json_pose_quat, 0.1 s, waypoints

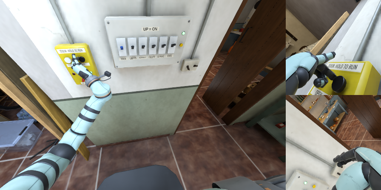R 289 -399 1502, 81 59 -7, 52 -76 -38, 81, tips 13 -10 103, 18 89 104, 3 90 105. L 591 212 1299, 97 14 22, 24 -79 -56, 0, tips 41 -74 76, 12 -52 107, 5 -37 62. Camera 85 -14 1501, 71 -12 -69, -16 -99 0
{"right": {"position": [0.289, -0.399, 1.502], "rotation": [0.333, -0.728, -0.086, -0.594], "gripper": 0.081, "thumb": [0.013, -0.010, 0.103], "index": [0.018, 0.089, 0.104], "middle": [0.003, 0.090, 0.105]}, "left": {"position": [0.591, 0.212, 1.299], "rotation": [0.287, -0.606, 0.145, -0.728], "gripper": 0.000, "thumb": [0.041, -0.074, 0.076], "index": [0.012, -0.052, 0.107], "middle": [0.005, -0.037, 0.062]}}

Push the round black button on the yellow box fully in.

{"left": {"position": [0.593, 0.211, 1.298], "rotation": [0.283, -0.607, 0.149, -0.727], "thumb": [0.027, -0.036, 0.067], "index": [0.012, -0.035, 0.102], "middle": [0.005, -0.036, 0.063]}}
